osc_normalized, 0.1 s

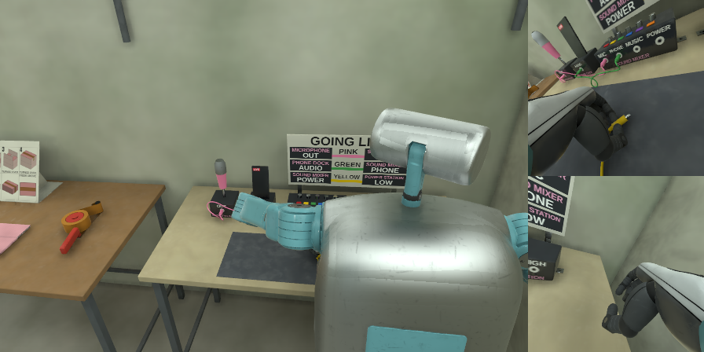R 467 -261 116, 31 15 -94, 80 -57 17, 11, tips 17 29 106, 17 66 108, 6 43 74. L 407 198 -2, 13 -12 -98, -72 -69 -1, 0, tips 18 -36 105, 19 -56 108, 7 -44 69. Base. Camera -622 170 967, 84 18 -51, 17 -98 -6

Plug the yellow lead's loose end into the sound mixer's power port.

[0.000, 0.000, 0.000, 0.000, 0.000, 0.000, 0.77, 0.000, 0.000, 0.000, 0.000, 0.000, 0.000, 0.000, 0.000, 0.000, 0.012, -0.006, 0.053, -0.020, 0.000, 0.027, 1.00, 0.000, 0.000, 0.000, 0.000, 0.000, 0.000, 0.000, 0.000, -0.006, 0.000, 0.000, 0.000]
